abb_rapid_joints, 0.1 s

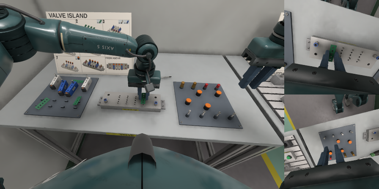R joints 138 68 -121 119 -69 95 -129, 363 -306 192, 0 0 -100, 7 100 0, 20. L joints 101 11 -107 91 -79 76 -107, 438 -6 49, 0 1 -100, 7 100 1, 17. Torso joints 358. Base. Head 0 48. Camera 108 0 429, 67 0 -74, 0 -100 0
T_ROB_R: MoveAbsJ [137.5,68.3,-120.6,118.7,-68.9,94.9,-129.4], vmax, fine, tool0;
T_ROB_R: g_MoveTo 19.7;
T_ROB_L: MoveAbsJ [100.9,11.1,-107.0,91.0,-79.3,76.1,-107.1], vmax, fine, tool0;
T_ROB_L: g_MoveTo 17.0;
Set_torso [358.4];
Set_base [0.0,0.0,0.0];
Set_head [0.0,48.0];

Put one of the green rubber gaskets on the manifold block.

T_ROB_R: MoveAbsJ [137.5,68.2,-120.6,118.7,-68.8,94.9,-129.3], vmax, fine, tool0;
T_ROB_L: MoveAbsJ [100.8,9.1,-107.9,89.2,-79.4,77.5,-106.9], vmax, fine, tool0;
T_ROB_L: g_MoveTo 12.2;
Set_base [-0.1,0.2,0.0];
